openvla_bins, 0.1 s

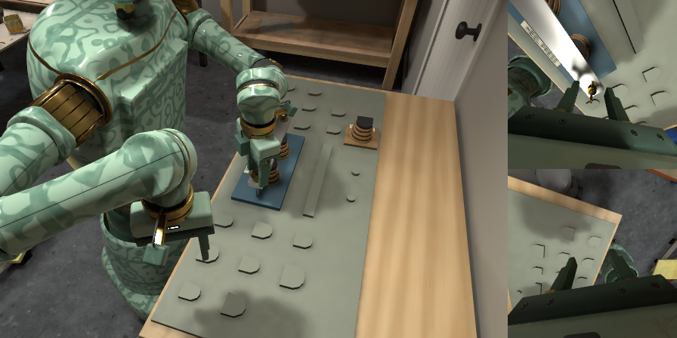R -115 140 606, 1 71 70, -98 15 -14, 60. L 8 8 825, 0 72 70, 43 63 -65, 47. Base. Camera 686, 0 -71 -70

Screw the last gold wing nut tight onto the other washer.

128 128 128 128 128 128 138 128 128 128 128 127 127 108 128 128 128
